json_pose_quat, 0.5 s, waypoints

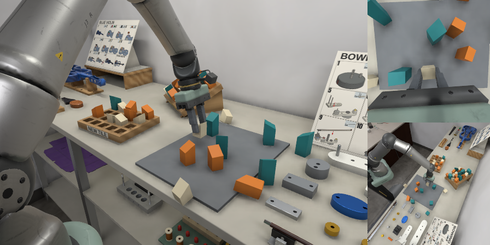R 394 -438 68, -22 -11 -97, -47 88 1, 31. Base. Camera -256 -128 406, 85 -34 -41, -38 -92 -4
{"arm": {"position": [0.394, -0.438, 0.068], "rotation": [0.123, 0.239, -0.963, 0.026], "gripper": 0.031}, "base": [0.000, 0.000, 0.000]}

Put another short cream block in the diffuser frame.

{"arm": {"position": [0.466, -0.392, 0.127], "rotation": [0.093, 0.414, -0.905, 0.030], "gripper": 0.000}}
